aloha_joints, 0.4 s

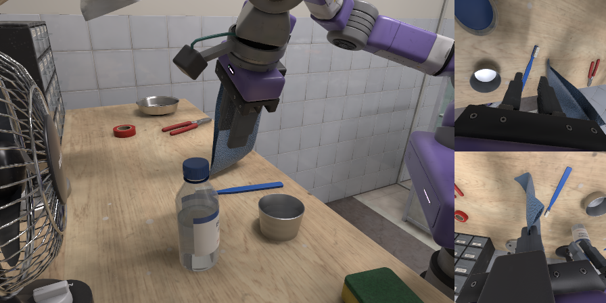R joints -5 76 90 69 83 -100 9, 516 145 1094, 31 15 -94, -84 50 -19, 3. L joints 37 17 23 98 -5 49 -151, 484 301 1037, 30 -30 -91, 64 -64 42, 28. Torso joints 206. Camera 342 706 1192, 32 -86 -40, -94 -35 1
[0.652, 0.295, 0.408, 1.711, -0.085, 0.859, -2.644, 0.30, -0.093, 1.333, 1.572, 1.211, 1.441, -1.745, 0.150, 0.03, 0.206]

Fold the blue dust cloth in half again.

[0.667, 0.282, 0.409, 1.718, -0.074, 0.865, -2.661, 0.30, -0.259, 1.323, 1.551, 0.909, 1.462, -1.764, 0.362, 0.00, 0.206]
